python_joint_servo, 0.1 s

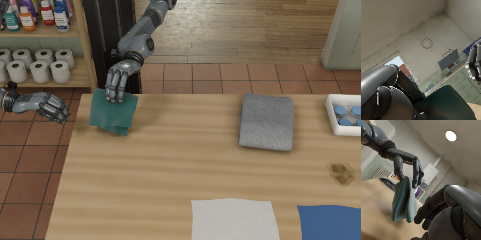R joints 40 26 -27 52 121 -68 -93, 625 -54 917, 9 65 -75, 10 75 66, 22, tips 16 28 124, 25 66 125, 6 66 125, -14 66 121. L joints -8 7 -22 102 -20 -8 24, 594 105 969, 71 -22 -67, -64 19 -75, 8, tips 16 -33 124, 24 -56 126, 6 -59 125, -13 -50 120. Torso joints 758. Camera 1507 310 1803, -70 0 -71, 0 100 0
right.servo_j([0.704, 0.451, -0.477, 0.906, 2.105, -1.181, -1.631])
right.gripper.move(0.022)
right.move_thumb(0.016, 0.028, 0.124)
right.move_index(0.025, 0.066, 0.125)
right.move_middle(0.006, 0.066, 0.125)
right.move_ring(-0.014, 0.066, 0.121)
left.servo_j([-0.141, 0.122, -0.379, 1.781, -0.353, -0.133, 0.422])
left.gripper.move(0.008)
left.move_thumb(0.016, -0.033, 0.124)
left.move_index(0.024, -0.056, 0.126)
left.move_middle(0.006, -0.059, 0.125)
left.move_ring(-0.013, -0.050, 0.120)
torso.move(0.758)

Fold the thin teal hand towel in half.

right.servo_j([0.703, 0.452, -0.477, 0.908, 2.105, -1.180, -1.630])
right.move_thumb(0.016, 0.027, 0.124)
right.move_middle(0.006, 0.067, 0.125)
right.move_ring(-0.015, 0.066, 0.121)
left.servo_j([-0.239, 0.113, -0.371, 1.803, -0.368, -0.043, 0.400])
left.gripper.move(0.000)
left.move_thumb(0.020, -0.061, 0.113)
left.move_index(0.022, -0.037, 0.118)
left.move_middle(0.006, -0.049, 0.121)
left.move_ring(-0.012, -0.047, 0.119)
